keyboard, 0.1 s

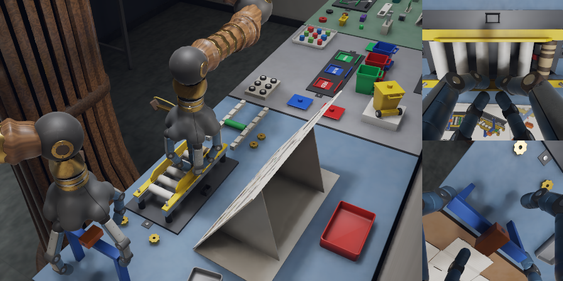R -263 717 550, 0 100 0, 84 0 -54, 149, tips 0 -86 178, 71 0 178, 0 83 179, -71 0 178. L -61 730 799, 0 100 0, -22 0 98, 20, tips 0 19 179, 20 0 179, 0 -21 179, -20 0 179. Base. Camera 827, -2 63 77, 100 3 0

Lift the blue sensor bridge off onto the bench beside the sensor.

R> d1 z2 index 2 0 0 ring -2 0 0 L> f2 x8 thumb 0 -3 0 index -2 0 0 middle 0 2 0 ring 1 0 0
